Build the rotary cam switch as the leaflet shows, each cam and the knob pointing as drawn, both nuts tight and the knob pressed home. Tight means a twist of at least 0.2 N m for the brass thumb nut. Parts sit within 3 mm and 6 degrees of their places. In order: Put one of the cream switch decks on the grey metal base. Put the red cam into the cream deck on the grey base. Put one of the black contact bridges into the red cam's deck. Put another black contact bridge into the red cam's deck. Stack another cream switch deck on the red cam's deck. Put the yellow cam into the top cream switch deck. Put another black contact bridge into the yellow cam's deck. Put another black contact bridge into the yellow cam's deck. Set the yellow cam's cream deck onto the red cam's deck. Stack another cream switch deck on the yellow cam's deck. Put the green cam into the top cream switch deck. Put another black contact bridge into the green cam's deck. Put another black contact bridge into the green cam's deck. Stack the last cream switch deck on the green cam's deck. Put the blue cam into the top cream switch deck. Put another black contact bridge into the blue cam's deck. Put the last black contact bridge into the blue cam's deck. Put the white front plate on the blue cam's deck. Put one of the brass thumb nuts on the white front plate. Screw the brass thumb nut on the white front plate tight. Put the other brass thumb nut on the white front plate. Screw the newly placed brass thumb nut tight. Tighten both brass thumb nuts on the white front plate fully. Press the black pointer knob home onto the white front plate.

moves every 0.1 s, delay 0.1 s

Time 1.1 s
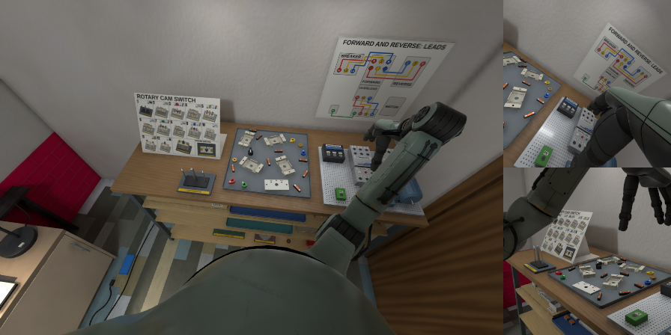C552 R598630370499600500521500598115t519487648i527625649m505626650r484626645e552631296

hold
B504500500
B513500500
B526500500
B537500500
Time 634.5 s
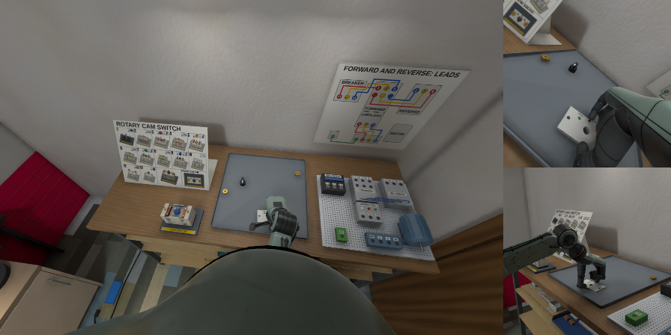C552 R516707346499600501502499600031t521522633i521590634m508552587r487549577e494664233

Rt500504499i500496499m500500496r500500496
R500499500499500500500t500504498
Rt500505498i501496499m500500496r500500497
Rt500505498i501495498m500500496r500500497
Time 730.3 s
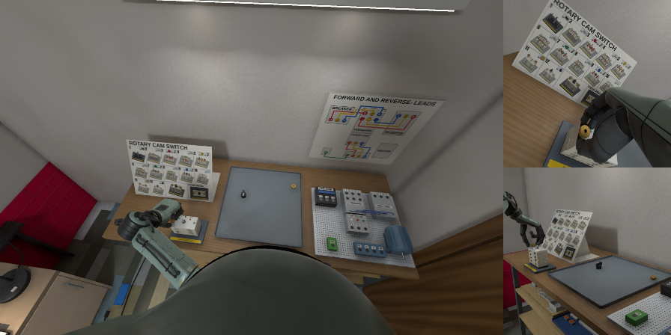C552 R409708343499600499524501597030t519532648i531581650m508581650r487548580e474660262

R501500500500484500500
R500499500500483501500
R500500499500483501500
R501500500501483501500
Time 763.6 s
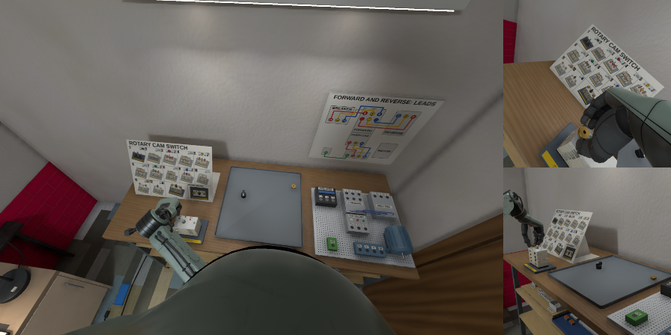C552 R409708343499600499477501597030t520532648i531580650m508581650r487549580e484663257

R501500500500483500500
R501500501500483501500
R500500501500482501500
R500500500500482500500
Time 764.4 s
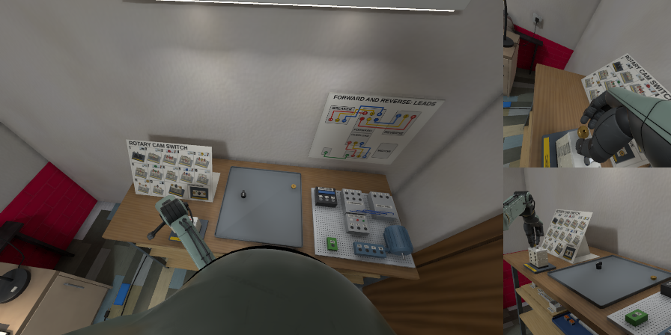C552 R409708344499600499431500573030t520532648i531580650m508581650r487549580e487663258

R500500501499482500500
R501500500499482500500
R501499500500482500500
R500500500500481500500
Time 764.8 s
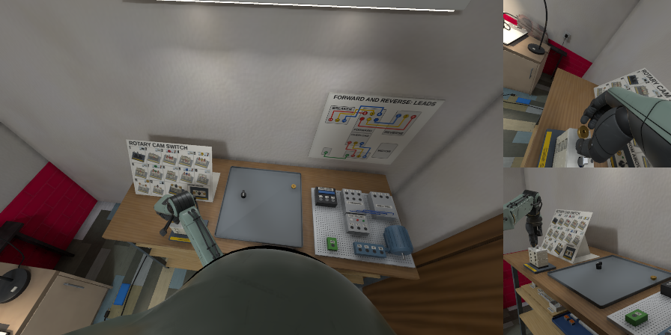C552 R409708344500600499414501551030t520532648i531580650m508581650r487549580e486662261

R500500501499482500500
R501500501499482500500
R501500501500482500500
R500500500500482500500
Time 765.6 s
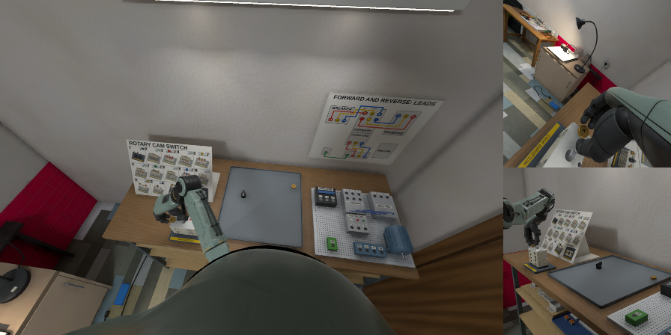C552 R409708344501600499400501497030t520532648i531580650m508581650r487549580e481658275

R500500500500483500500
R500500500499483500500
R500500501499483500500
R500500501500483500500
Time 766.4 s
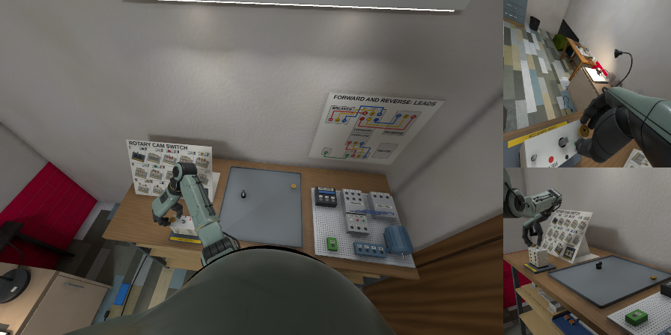C552 R409708344500600499416500447030t520532648i531580650m508581650r487549580e474651289

R499500500500485499500
R499500500499485500500
R500500500499485500500
R500500500500485500500
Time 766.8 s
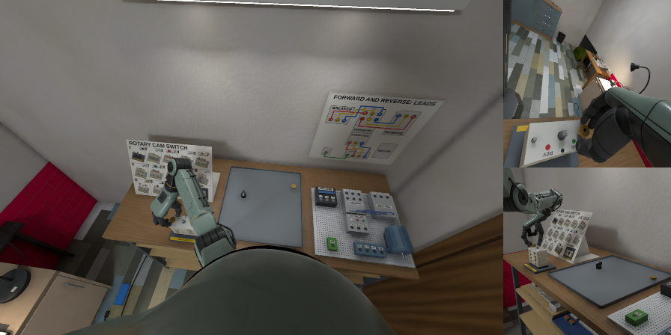C552 R409708344501600499431500428030t520532648i531580650m508581650r487549580e469646295

R500500500500486500500
R500500500500486499500
R500500500500486499500
R499500500500487500500
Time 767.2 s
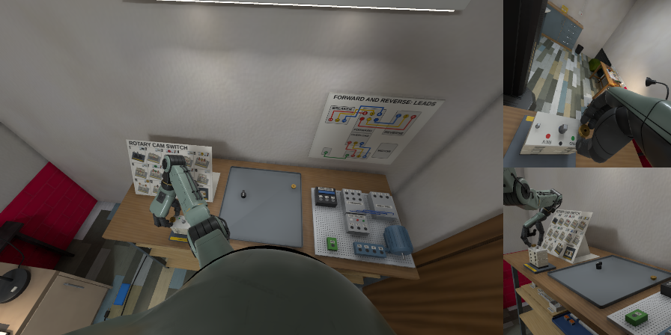C552 R409708344501600499449500414030t520532648i531580650m508581650r487549580e464641300

R500500500500488500500
R500500500500488500500
R500500500500488500500
R500500500500488500500
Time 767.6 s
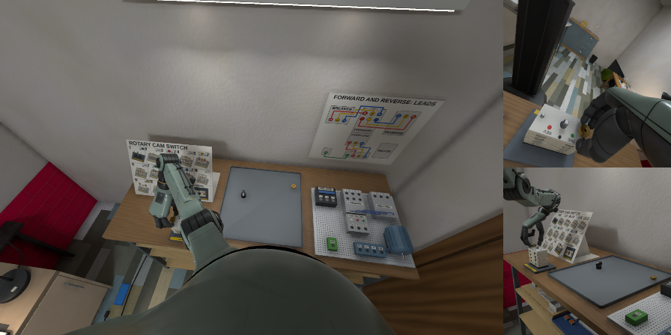C552 R409709344501600500467500406030t520532648i531580650m508581650r487549580e460637303

R500500500500491500500
R500499500500496500500
hold
hold
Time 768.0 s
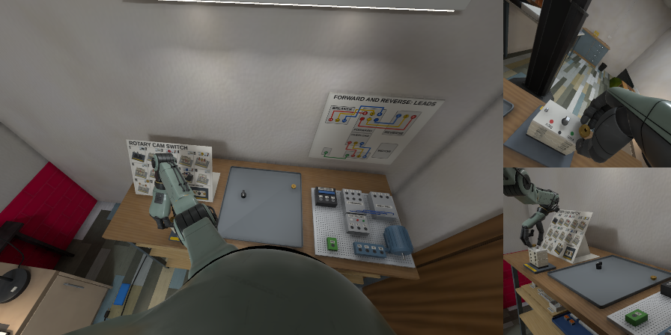C552 R409709343501600500479500402030t520532648i531580650m508581650r487549580e457633305

R500500500
Ri500501500
R501501499t500504500i499499500m500498500r500500499
R501501498t500501500m500499500r500499500
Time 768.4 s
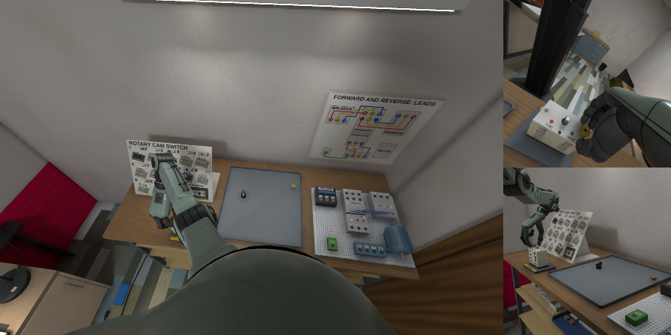C552 R409708343501600500479500402030t520532648i531581650m508581650r487549580e457633305

Rt500504500i500496500m500496500
Rt500504500i500493500m500496500
Ri500496500m500496500
Rt500504500i500496500m500501500
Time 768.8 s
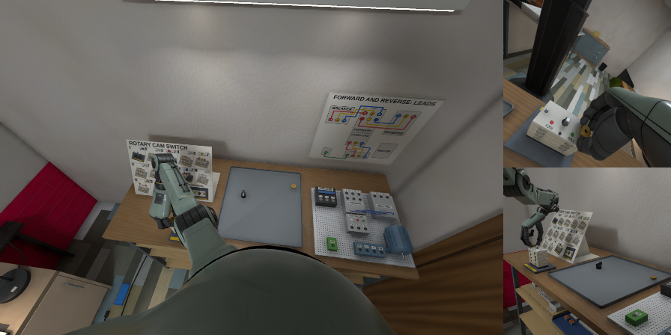C552 R409709343501600500479500402021t520536649i531575650m508577650r487548580e457634305

Rt500503500i500501500m500501500
Rt499500500i501500500m500499500
R501500500500505500500t500504498i500497499m500496499r500501498
R500501500500510500500t500507498i499495499m500495499r500500496
R500501500500512500500t501506499
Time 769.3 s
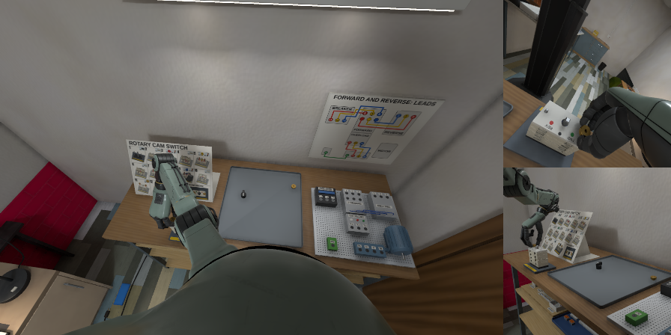C552 R409709343501600500476500403019t520538648i531575650m508577650r487548580e458635304

R500500500500512500500t501507498r500500496
R500500500500512500500t502508498i499496499m500495498r500500497
R500500500500513500500r500500497
R501500500500514500500r500501497
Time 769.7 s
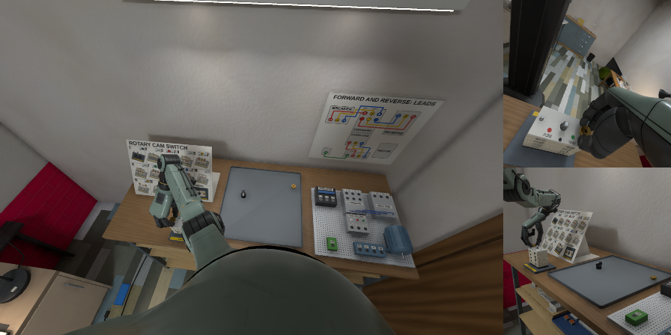C552 R409709343501600499459500409017t519539648i531574650m508576650r487548574e462639302

R501500500501514500500r500501497
R501500500501514500500r500501497
R501500500500515501500t502509497i499495498r500501497
R500500500500515501500t502511497i499494498m499494498r500501497
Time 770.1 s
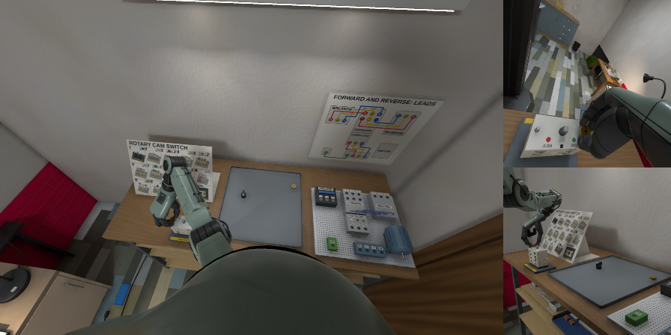C552 R409709343502600500440501420017t520539648i531574650m508576650r487549571e467644297

R500500500500515500500t502512496m499493497r500501498
R500500500500515500500t501509498m500494498r500502498
R500500500500515500500t501507498i499495498m500496498
R500500500500516500500i499495499
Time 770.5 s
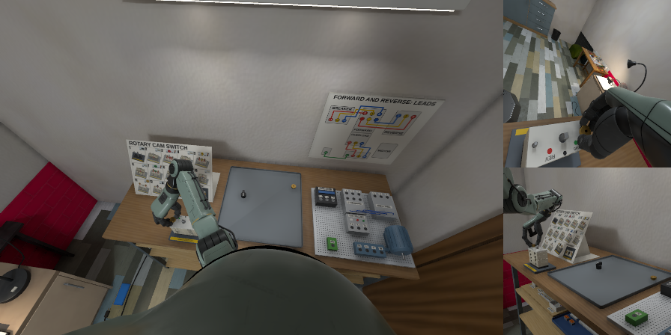C552 R409709343501600499423500436016t520540648i531574650m508575649r487551568e471649292

R501500500500517500500i499496499
R501499500500516500500m500497499
R500500499501516500500
R500500500501517500500
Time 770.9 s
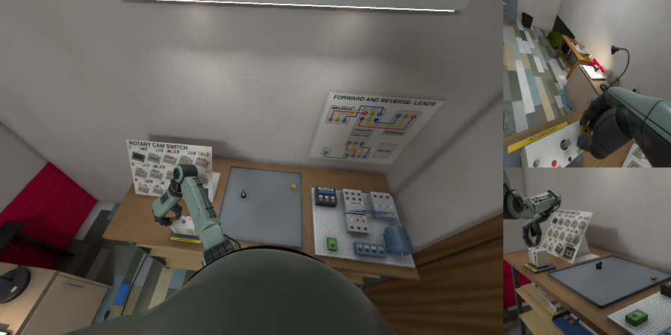C552 R409709343501600498408501460017t520540648i531574650m508576649r486552567e477654284

R500500500500517501500
R500500500500517501500
R500500500500517500500
R500500500501518500500
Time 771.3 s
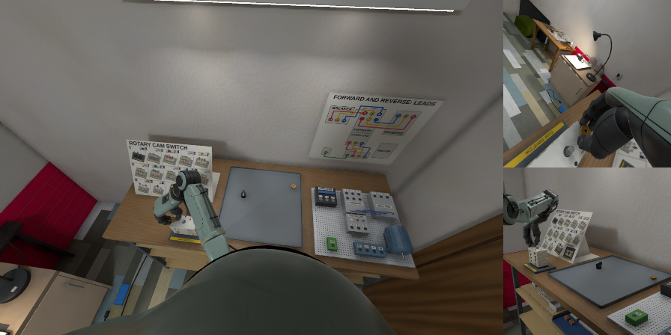C552 R409709343500600498402500482017t520539648i531574650m508576649r486552567e479657278

R500500500501518500500
R500500500500518500500
R500500500500518500500
R500500499501518500500
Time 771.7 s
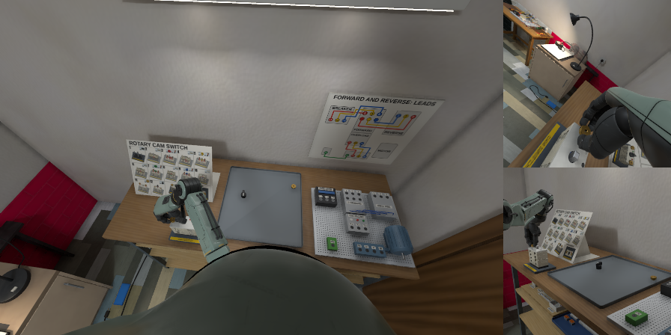C552 R409709343500600498400500510016t520539648i531574650m508576649r486552567e483660271

R500500499501518500500t501508498i499494498m500496499
R500500499500518500500
R500500500500518500500t501507498i499495498
R500500500500518500500t502509497i499495498
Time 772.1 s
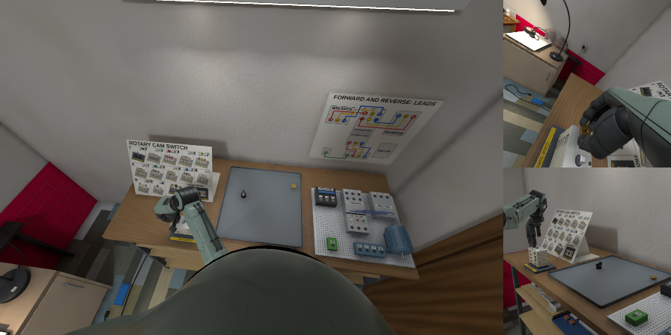C552 R409709343500600498409500541016t519539648i531573649m508576650r486552567e486662263

R500500499501518500500t502507498i499495499
R500500500501518500500t502509498i499495499
R500500499500518500500t502510497i499494498m500495498
R500500499500518500500t502512497i499493498
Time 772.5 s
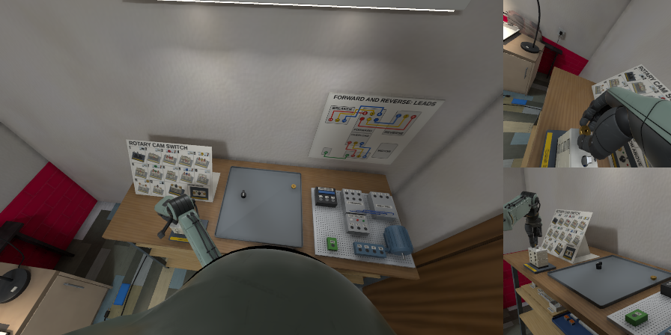C552 R409709343499600499421500562016t520539648i531574650m508575650r486552567e487663259

R500500500500518500500
R500499500500518500500
R500500499500519499500i498493498
R500500499500518499500
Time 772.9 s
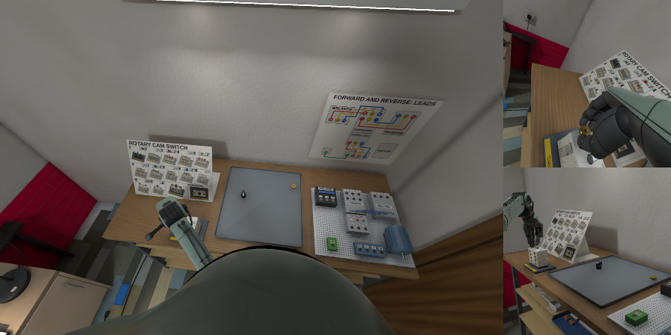C552 R409709343499600499442500581016t520540648i531573650m508575649r486552567e487663256

R500500500500518500500
R500500500500518500500
R500500500500518500500
R500500500500518499500
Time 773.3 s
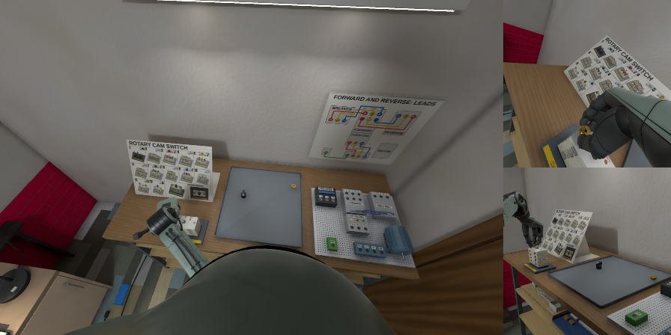C552 R409709343498600499467500594016t520540648i531574650m508575649r486552567e485663256

R500500500500518499500
R500500500500517500500
R500499500500517500500
R500499500500517499500t501509498i499493498
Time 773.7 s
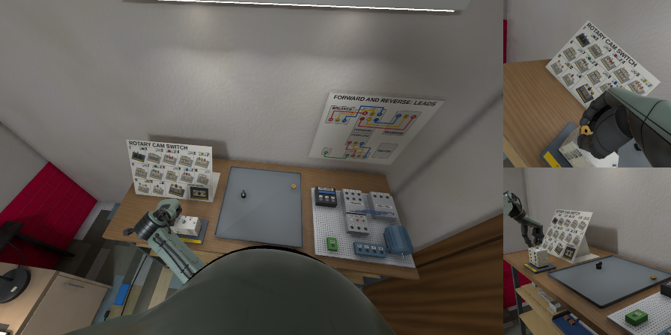C552 R410709343498600500494500600016t520540648i531574650m508575649r486552567e481662258

R500500500500517499500t501507498i499494498m500497499
R500499500500517500500t501508498m500496499
R500499500500517500500t501507498m500497499
R500500500500516500500
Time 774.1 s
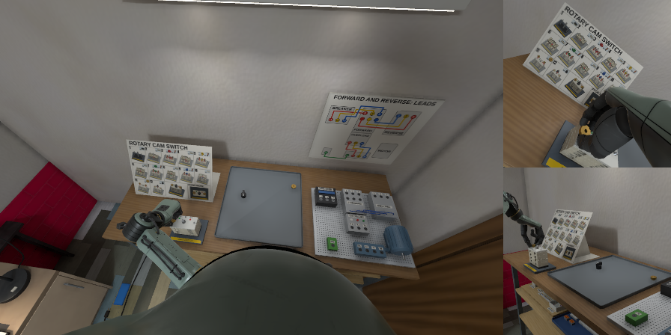C552 R410709343498600500520500598016t520539648i531574650m508575650r486552567e476661260

R500499500500516500500
R500499500499516499500
R500500500499515499500
R500499500500515500500
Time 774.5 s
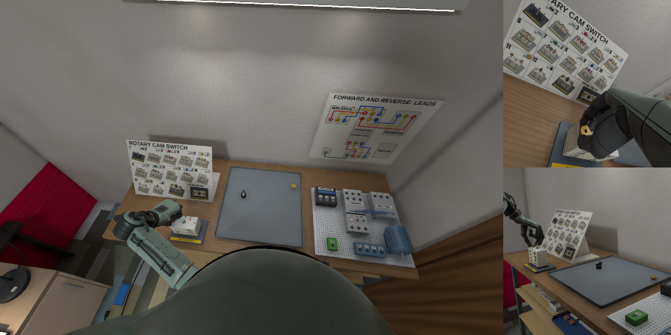C552 R409709343499600500544500590016t520539648i531573650m508575650r486552567e470658264

R500499500500516500500
R500500500500515500500
R500500500500514500500
R500500500500514500500
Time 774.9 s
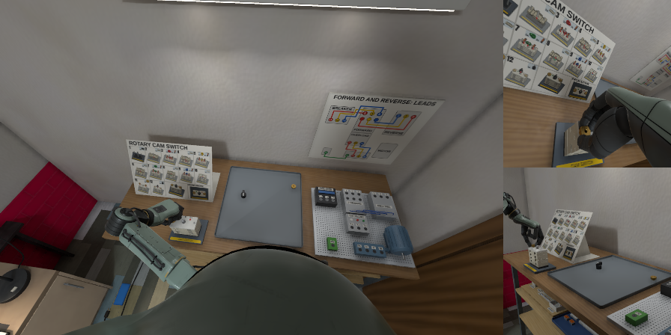C552 R409709343498600501564500577016t519539648i531573649m508575649r486552567e464656267

R500500500499514499500
R500500500499514499500
R500500500500513500500
R500499500500513500500
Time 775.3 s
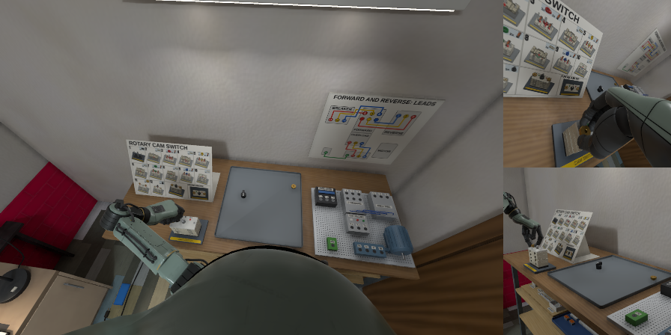C552 R409709343499600501579500561016t520539648i531573649m508575649r486552567e458652272

R501499500500513500500
R500500500500512500500
R500500500500510500500
R500499500499506500500
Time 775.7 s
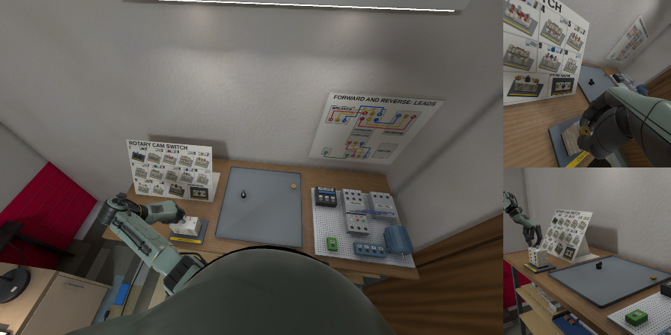C552 R409709343499600502590500543016t519539648i531573649m508575649r486552567e452648276

hold
hold
Rt502506499i499496499m500498499
Rt501502500i500499500m500499500
Rt500499500i500501500m500501500
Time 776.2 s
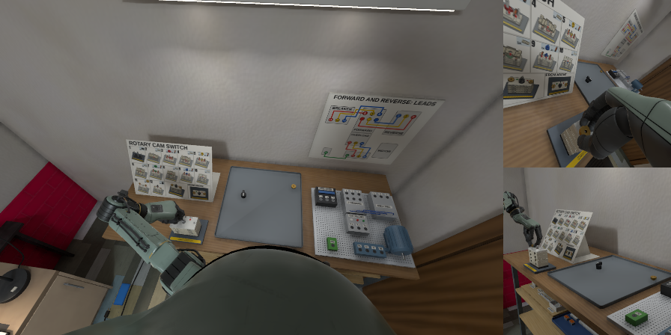C552 R409709343499600501592500540017t520538649i531574650m508575650r486552567e452648277

hold
Rt500499500i500501500m500501500
Rt500499500i500501500m500501500
Rt500497500i500503500m500503500
Rt500496500i500504500m500505500
Rm500503500
Rt500497500i500502500r500498505
Ri500501500r500497507
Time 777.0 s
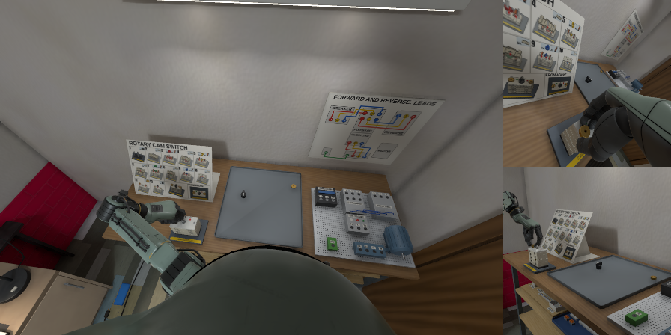C552 R409709343499600501592500540027t519534648i531579650m508581650r486552567e452648277

R501500500500495500500i500501500r500497509
R501501500500490500500r500499507
R501501499500488500500r500500505
R501500499501488500500t500499500r500500503
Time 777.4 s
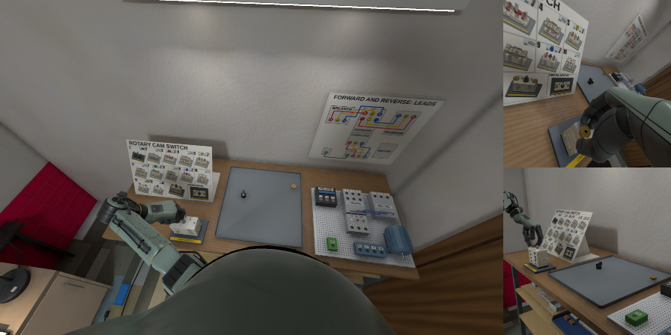C552 R410709343499600501588500547029t519532648i531580650m508581650r487548576e454649275

R500499499501488500500
R500500499500487500500
R501500500500486500500
R501500500500486500500
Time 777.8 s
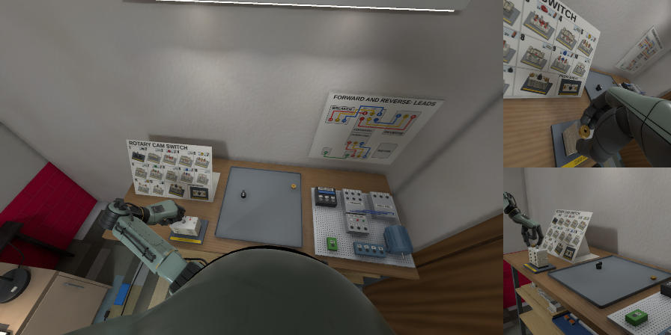C552 R410709343499600501578500563030t519532648i531580650m508581650r487548579e458653271

R501500499500486500500
R500500499500486501500r500500501
R500500499500485501500
R500500500500485500500
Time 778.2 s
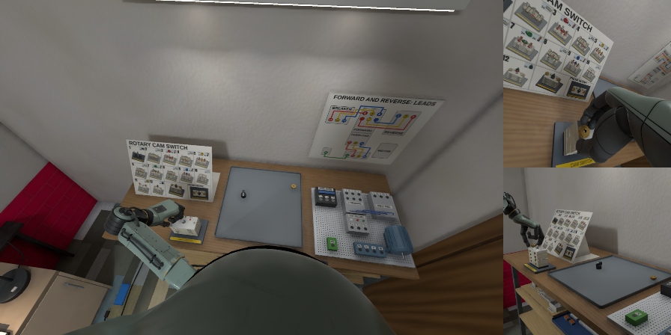C552 R409709343499600500560501580030t519532648i531580650m508581650r487548580e465657266

R501500500501485500500
R501500500501485500500
R501499500500484500500
R500499500500484501500
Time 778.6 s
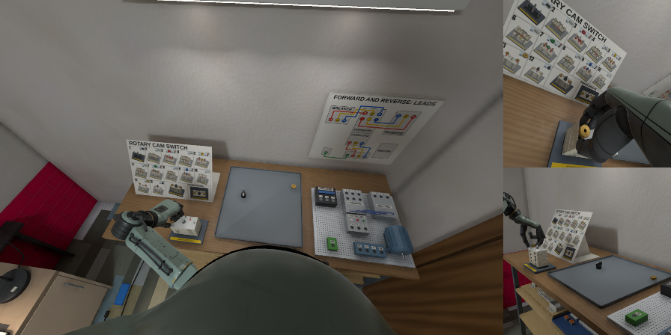C552 R410709343499600500542500591030t519532648i531580650m508581650r487548580e470659263

R500500500500484501500
R501500500500484500500
R501500500500483500500
R500500500500483501500
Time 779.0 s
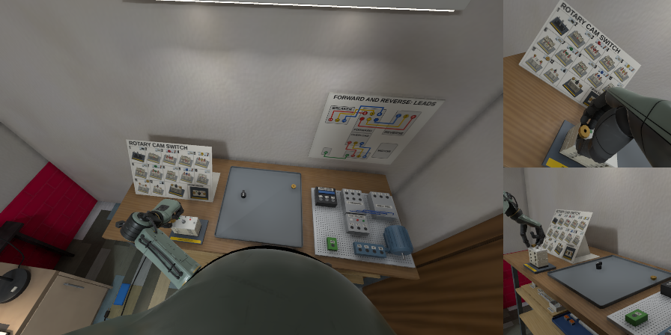C552 R410708343499600500518500598030t519532648i531580650m508581650r487548580e476661260

R501500500500483501500
R501500500501483500500
R501500500501483500500
R500500500500482501500
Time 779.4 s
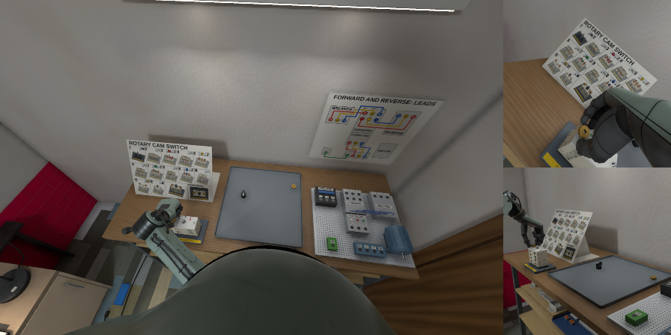C552 R410709343499600500488500599030t519532648i531580650m508581650r487548580e483662257

R501500500500482501500
R501500500500483500500
R501500500500482500500
R501500500500482500500
